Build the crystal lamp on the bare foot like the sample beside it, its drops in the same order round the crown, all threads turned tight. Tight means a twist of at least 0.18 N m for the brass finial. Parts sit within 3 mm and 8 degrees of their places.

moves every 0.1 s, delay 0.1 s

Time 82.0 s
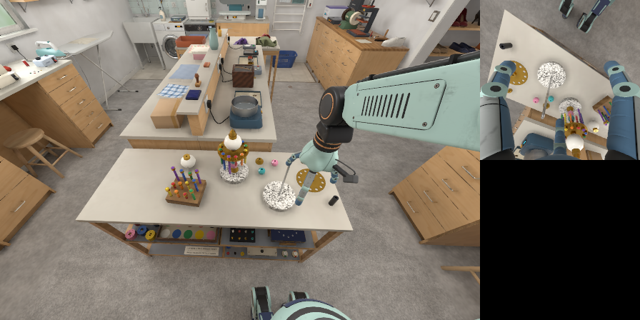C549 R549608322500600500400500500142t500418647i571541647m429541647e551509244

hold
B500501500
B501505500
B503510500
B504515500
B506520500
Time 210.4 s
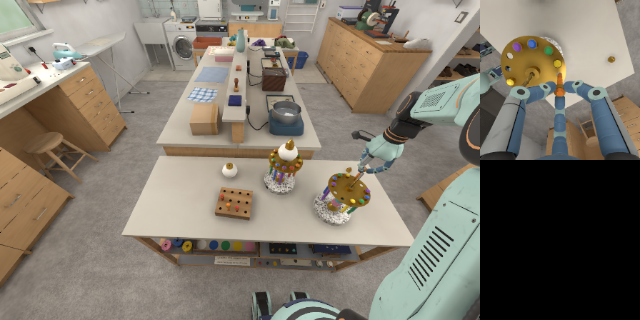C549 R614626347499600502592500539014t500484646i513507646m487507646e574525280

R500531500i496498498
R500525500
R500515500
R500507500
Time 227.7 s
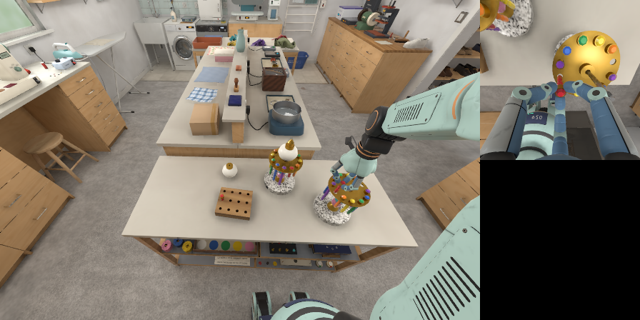C549 R588626333502600501585499447014t500486646i513508647m486509647e560515265

R500522500t500504499
R500525500t500503499i495497498m505498498
R500521500
R500514500i495498498
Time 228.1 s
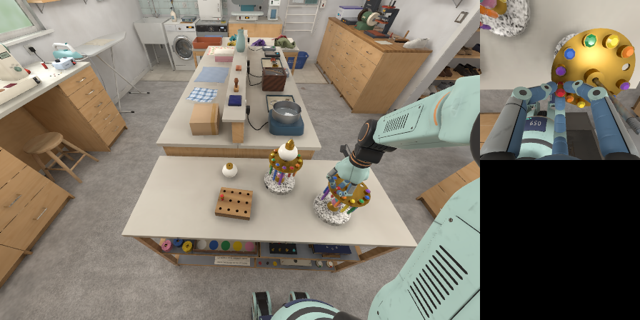C549 R588635333502600501585499447015t500486647i513508647m486509646e562517270

hold
hold
R500500500m504497498
hold
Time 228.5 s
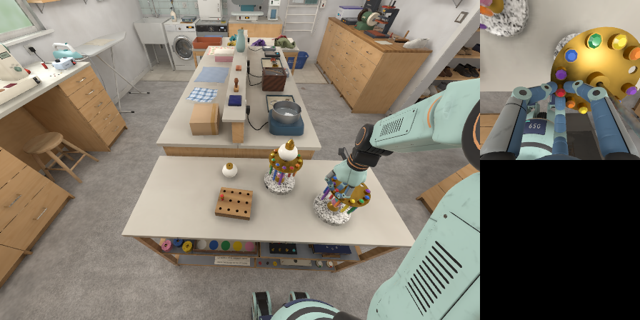C549 R588638333502600501585499447015t500486647i513508647m485509646e562518272

R500499500t500502499i497498499m503498499
R500496500t500501500i499499500m501500500
R500492500t500499500i501501500m499501500
R499488500500499500500t500497500i503502500m497502500
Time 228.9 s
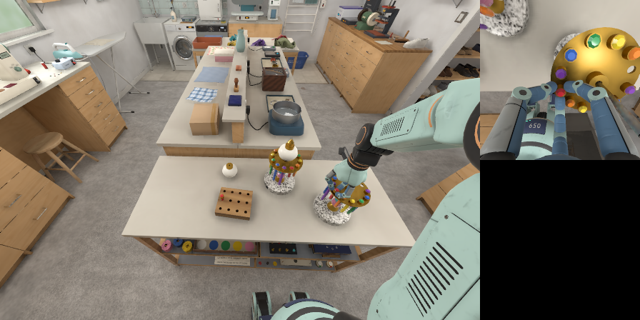C549 R588636333502600501585499447016t500485647i514508647m484509647e562518271

R498486500t500496500
R498491500500499500500t500496500i503501500
R499497500m501500500
Rm501499500
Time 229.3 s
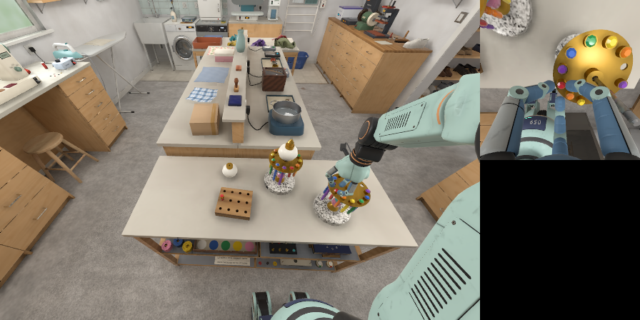C549 R588632333502600501585499448023t500481647i516510647m482510647e561517268

hold
R499500500t500495500i504502500m496502500
R492499501500497500500t500494500i505503500m495503500
R482499502500494500500
R469502503500490500500
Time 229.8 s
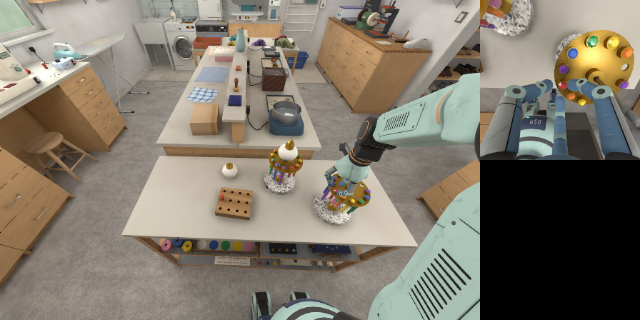C549 R586632333502600501586499449029t500477647i520511647m480511647e560517268

R459505504500486500500
R453508505500484501500
R452509505500483501500
R451511505500483501500
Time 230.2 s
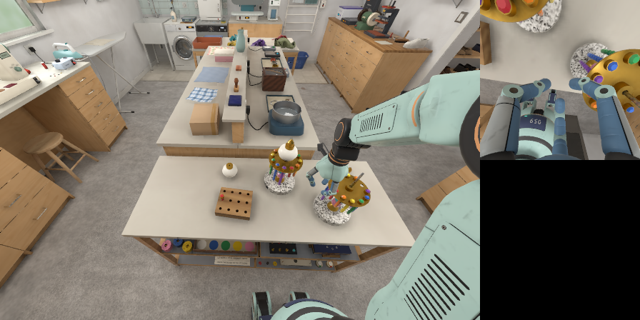C549 R570634335501600501594499467034t500475647i522513647m478513647e556516268

R450512505500483501500
R450512505500483501500
R452512505500483501500
R452512505500483501500
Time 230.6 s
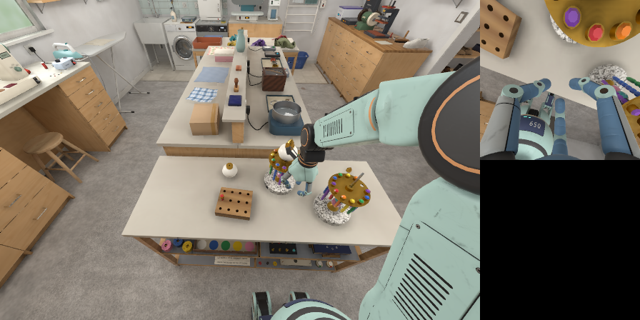C549 R549639336501600501600499492035t500475647i522513647m478513647e550518272

R451513505499483500500
R451514505499483500500
R451514505500483501500
R451514505500483501500
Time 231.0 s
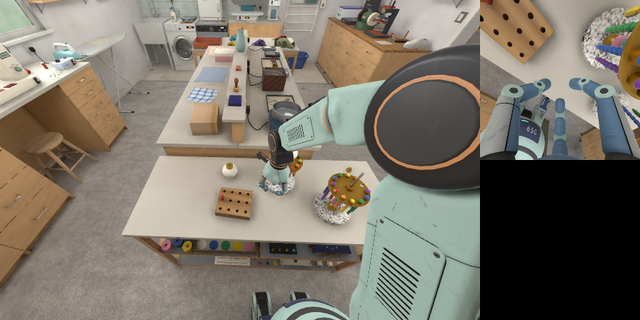C549 R527645338501600500598499518035t500475647i522513647m478513647e543522278

R451514505500483501500
R452514505500484501500
R452515505500484501500
R452516505500483501500
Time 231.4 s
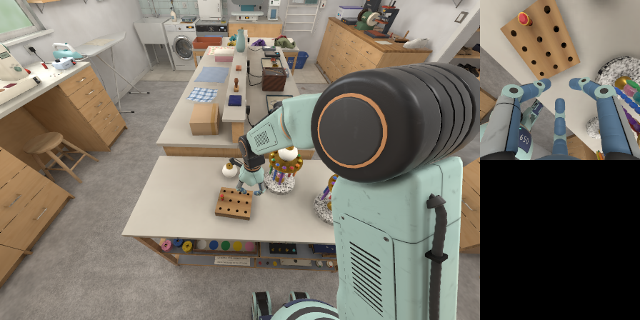C549 R503652341501600500589499545035t500475647i522513647m478513647e530530286

R453516504500483501500
R457517504500484501500
R462517504500486500500
R473515503500490500500
